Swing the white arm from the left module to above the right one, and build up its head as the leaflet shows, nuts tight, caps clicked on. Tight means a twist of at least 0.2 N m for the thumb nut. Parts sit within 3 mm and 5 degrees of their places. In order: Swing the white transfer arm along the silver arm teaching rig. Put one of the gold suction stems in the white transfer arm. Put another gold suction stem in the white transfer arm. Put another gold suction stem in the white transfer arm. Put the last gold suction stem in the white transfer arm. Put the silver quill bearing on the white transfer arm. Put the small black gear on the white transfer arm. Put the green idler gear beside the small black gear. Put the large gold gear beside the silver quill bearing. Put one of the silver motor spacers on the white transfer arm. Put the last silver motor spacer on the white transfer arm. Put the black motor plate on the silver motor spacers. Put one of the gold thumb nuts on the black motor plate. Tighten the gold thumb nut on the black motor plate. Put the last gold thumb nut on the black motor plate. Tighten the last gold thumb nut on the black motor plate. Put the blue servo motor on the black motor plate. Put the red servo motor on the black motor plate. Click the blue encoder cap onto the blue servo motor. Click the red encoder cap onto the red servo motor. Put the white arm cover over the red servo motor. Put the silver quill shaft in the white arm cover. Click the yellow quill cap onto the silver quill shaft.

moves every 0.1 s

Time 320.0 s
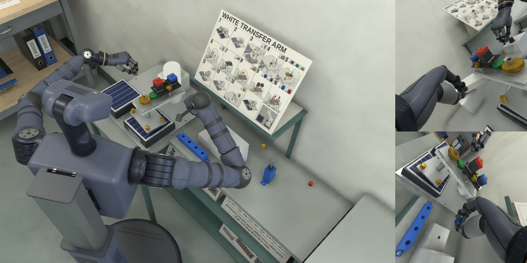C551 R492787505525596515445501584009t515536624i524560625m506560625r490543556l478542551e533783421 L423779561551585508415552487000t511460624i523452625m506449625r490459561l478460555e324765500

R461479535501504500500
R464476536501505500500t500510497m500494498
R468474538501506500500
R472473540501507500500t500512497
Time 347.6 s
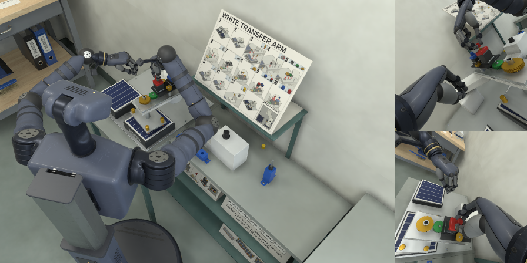C551 R452764537493600499466499594009t515535624i524558625m506560625r490542556l478541551e505768469 L422779561551585508416552487000t511460624i523452625m506449625r490459561l478460555e324765500

R500502500
R501503500
R500504500
hold
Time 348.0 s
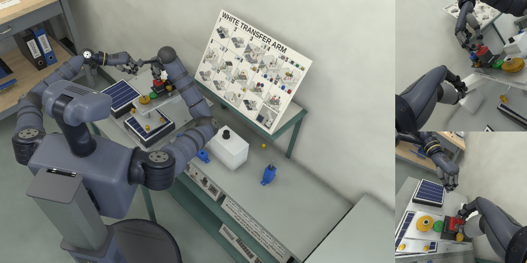C551 R452765537493600499466499594009t515535624i524558625m506560625r490542556l478541551e505768468 L423779561551585508416552487000t511460624i523452625m506449625r490459561l478460555e324765500

hold
hold
hold
R500501500t501521492i498489496m500490495r500501500
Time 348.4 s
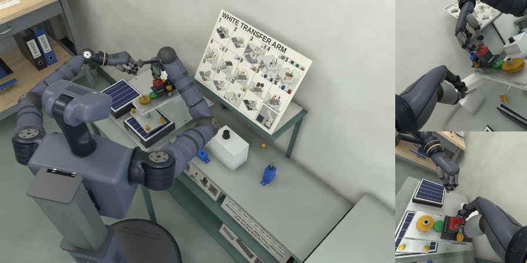C551 R452766537493600499466499594009t515535624i524558625m506560625r490542556l478541551e505768468 L423779561551585508416552487000t511460624i523452625m506449625r490459561l478460555e324765500

Rt501520493i498490497m500490496
Rt501507498i499497499m500497499r500500501
Rt501499500i500501500m500501500r500499500
Rt501498500i500502500m500502500
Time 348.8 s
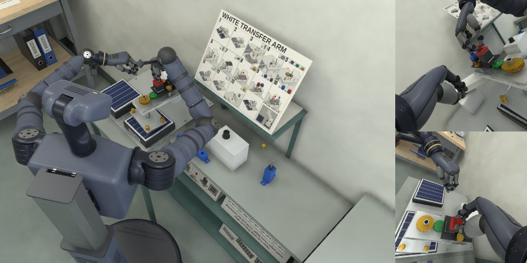C551 R452766537493600499466499594011t515534625i524559626m506561625r490542557l478541551e505769468 L423779561551585508416552487000t511460624i523452625m506449625r490459561l478460555e324765500

R499499500t500497500i500503500m500503500
R499492500501500496500t500496500i500504500m500504500
R499486500501500493500t500502500i500495500m500496500r500498510l501498509
R499488500t500502500i500494500
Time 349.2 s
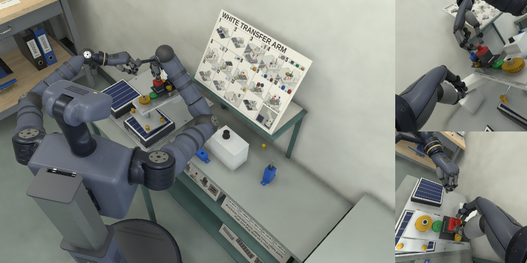C551 R452763537498600500466499594017t515531625i524562626m506563625r490541558l478540552e504766470 L423779561551585508416552487000t511460624i523452625m506449625r490459561l478460555e324765500

R499496500500500498500i500493500
Ri500493500m500495500
Rm500495500
R500503500m500495500
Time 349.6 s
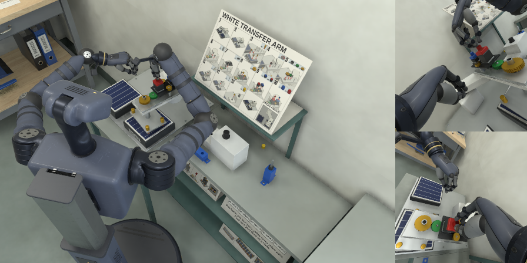C551 R452762537500600500466500594006t515533625i524553626m506556626r490540566l479539559e504764471 L423779561551585508416552487000t511460624i523452625m506449625r490459561l478460555e324765500

R500506500i499498499m500495500
R500508500t501515496i498493497m500495497r500501499l500500499
R501509500t503527489i496488494m500491494r500500497l500500497
R501511499t504534483i496485492m499488492r500500497
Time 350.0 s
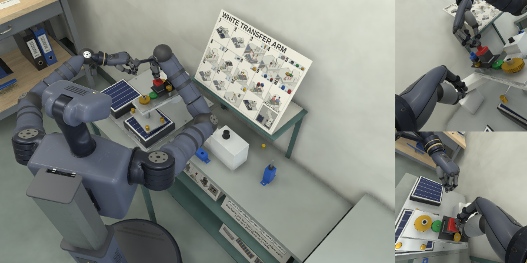C551 R452764537500600500465500594000t514540623i523549625m506549622r490540565l479539558e504766470 L422779561551585508416552487000t511460624i523452625m506449625r490459561l478460555e324765500

R501512500t504526487i496485493m499492495r500500497l501500497
R502514502t505524489r500500497l501501498
R502517502t504521491i497485494m499494497r500500497l501501498
Rt503515494i497489495m500496498r500500497l500500498
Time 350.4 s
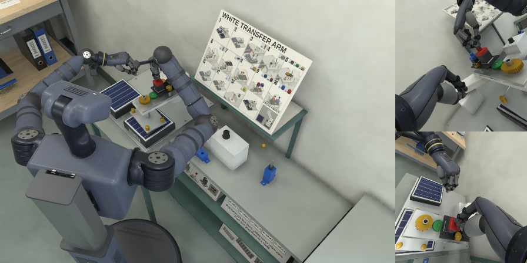C551 R452764536500600502465498594000t513543622i523549625m505548622r490540561l479540555e505766469 L422779560551585509416552487000t511460624i523452625m506449625r490459561l478460555e324765500

R502516504t503509497i498491497m500499500r500501498l500501498
R503511504t503504499i500494497m500501501l500500499
R502506503t502500500i500496499m500503502r500501501l500500501
R501501503r500500502l500499502
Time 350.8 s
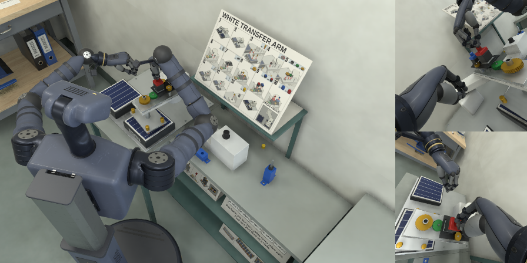C551 R452764536500600500466500594000t514542622i524548625m506549622r490541559l479540554e504766470 L422779560551585508416552487000t511460624i523452625m506449625r490459561l478460555e324765500

R501496502i499497499
R501496501t501498500i500502500m501505502r500500502l500500502
Rt500492501i501510501m501511502r500500502l501499502
Rt500488502i501517501m500514502r500500502l501499503
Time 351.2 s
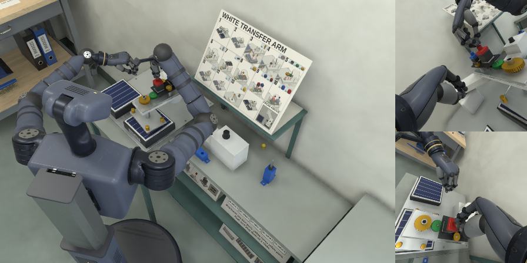C551 R452763537500600500466500594000t515538623i524551625m506555624r490541562l479540556e504765470 L423779561551585508416552487000t511460624i523452625m506449625r490459561l478460555e324765500

Rt500489502m500511501r500500502
Ri499510500r500500502l500500502
R500501500r500500502
R500507500r500500502l500500501
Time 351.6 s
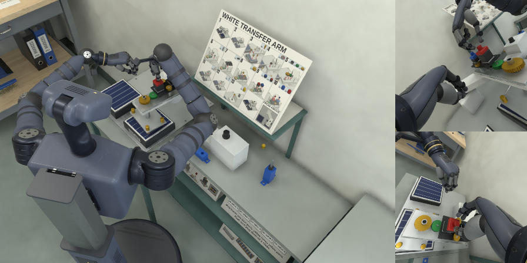C551 R452763537500600500466500594024t515527625i524566626m506566625r490540565l479539559e504765470 L422779561551585508416552487000t511460624i523452625m506449625r490459561l478460555e324765500

R500512500
R500510500
hold
hold
